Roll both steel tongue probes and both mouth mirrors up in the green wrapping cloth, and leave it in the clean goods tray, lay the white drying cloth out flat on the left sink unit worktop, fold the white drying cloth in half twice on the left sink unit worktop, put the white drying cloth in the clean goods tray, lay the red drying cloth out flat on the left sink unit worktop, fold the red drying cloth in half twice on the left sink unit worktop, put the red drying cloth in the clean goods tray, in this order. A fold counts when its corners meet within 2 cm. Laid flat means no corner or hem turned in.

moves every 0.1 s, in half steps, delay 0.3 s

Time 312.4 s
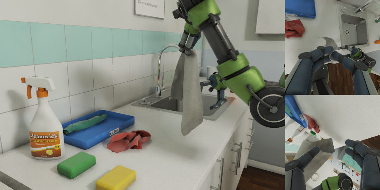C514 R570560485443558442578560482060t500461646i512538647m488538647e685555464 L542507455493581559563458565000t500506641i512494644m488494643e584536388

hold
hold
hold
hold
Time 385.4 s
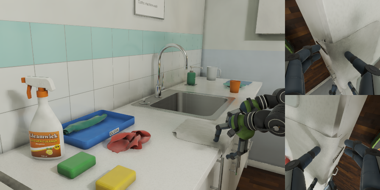C514 R603593483451586511584550481056t500463645i512536647m488536646e727554446 L577593441469586541448449569056t500537645i512464646m488464646e664553345

R501502498500496500500 L503502500498504499500
R500506497501492498500 L504510501497508498500
R500506497501490498500 L503514502497510498500
R500502497 L502514501
L502512501
R502500497t500499500i500501500m500501500 L503514500t500501500i500499500m500499500
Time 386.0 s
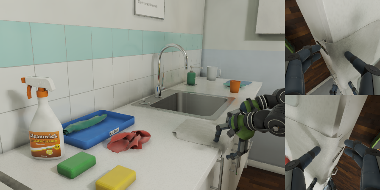C514 R603593483451587510585550483056t500463645i512536647m488536646e727554446 L577594441471587541450450571056t500537645i512464646m488464646e664553346

R501502498498500499500t500497500i500503500m500503500 L502516501t500503500i500496500m500496500
R497504500500500497500t500499500i500501500m500501500 L499514504495500496500t500501500i500498500m500498500
R490504503498500496500t500495500i500505500m500505500 L495512506t500504500i500494500m500494500
R486504504 L491510511494500495500t500503501
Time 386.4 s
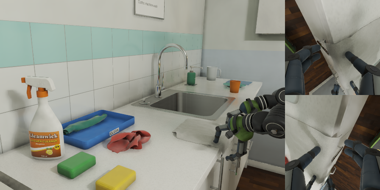C514 R603593483451587509585550485057t500462645i512536647m488536646e727554446 L577595441472586542452450572059t500540645i512464646m488464646e664553346

R485504506500500497500 L487508513494502495500
R483502509500500497500 L483506515494502495500
R481500511 L482508514494500495500t500497501
R481502511t500501500i500499500m500499500 L480508515
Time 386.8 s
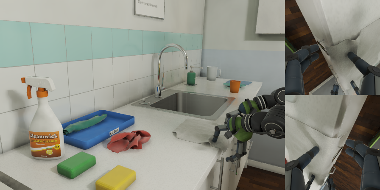C514 R602594483453588508586548485065t500458645i512540647m488540646e724554447 L576595443472587540451451572071t500547645i512459647m488459647e662554348

R484500510499500494500t500503500i500498500m500498500 L483508512491500495500t500495500
R488498509497500488500t500507500i500495500m500495500 L489506507485500490500t500499500i500501500m500501500
R493496505496500479500t500503500i500498500m500498500 L493502502478500485500t500496500i500503500m500503500
R496496502497500472500t500501500 L496500502474500482500t500488499i500510499m500510499
